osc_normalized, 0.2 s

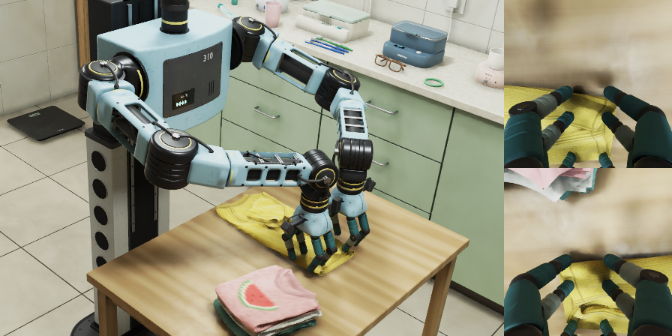R 518 -48 828, 0 0 -100, -99 10 0, 36, tips 18 -26 131, 19 26 131, -19 26 131, -19 -26 131. L 530 69 828, -1 0 -100, 99 -10 -1, 36, tips 19 26 131, 19 -26 131, -19 -26 131, -19 26 131. Base. Camera 1196 -1152 1766, -53 69 -49, 77 64 7

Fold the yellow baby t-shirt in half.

[0.003, -0.002, -0.008, 0.000, 0.000, 0.000, 0.34, 0.000, 0.000, 0.000, 0.000, 0.000, 0.000, 0.000, 0.000, 0.000, 0.000, 0.000, 0.000, -0.001, 0.004, -0.009, 0.000, 0.000, 0.000, 0.36, 0.000, 0.000, 0.000, 0.000, 0.000, 0.000, 0.000, 0.000, 0.000, 0.000, 0.000, 0.000, 0.000, 0.000, 0.000]
